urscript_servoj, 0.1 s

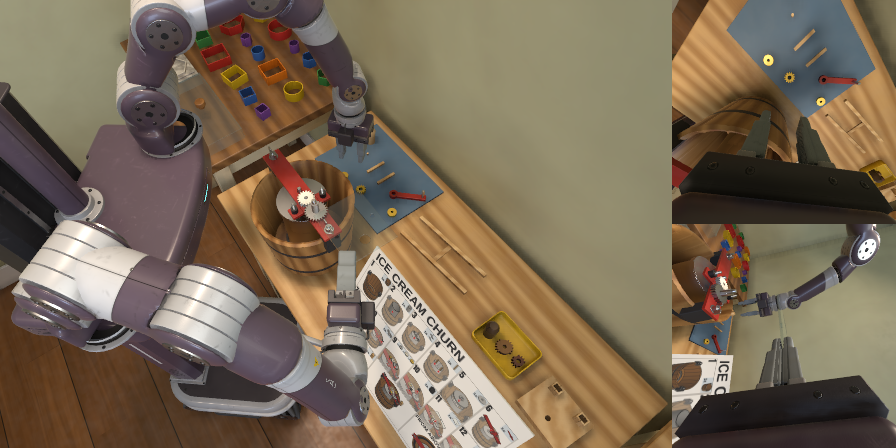R joints 15 41 36 80 -107 -97 112, 441 -71 394, -5 100 0, 0 0 100, 3. L joints 19 31 37 90 1 22 -123, 413 306 212, -1 -1 -100, 97 -24 -1, 38. Torso joints 830. Base. Camera 504 -405 1078, -11 50 -86, 99 9 -8
servoj([0.2633, 0.7231, 0.6254, 1.4013, -1.8592, -1.6860, 1.9479]) # right
rq_move(246) # right
servoj([0.3259, 0.5394, 0.6532, 1.5731, 0.0190, 0.3915, -2.1550]) # left
rq_move(152) # left
set_torso([0.830])
set_base([0.000, 0.000, 0.0000])

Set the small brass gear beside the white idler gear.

servoj([0.2633, 0.7248, 0.6249, 1.3997, -1.8600, -1.6889, 1.9478]) # right
rq_move(255) # right
servoj([0.3654, 0.7535, 0.6640, 1.4112, -0.0067, 0.3105, -2.3363]) # left
set_base([0.000, 0.000, 0.0001])
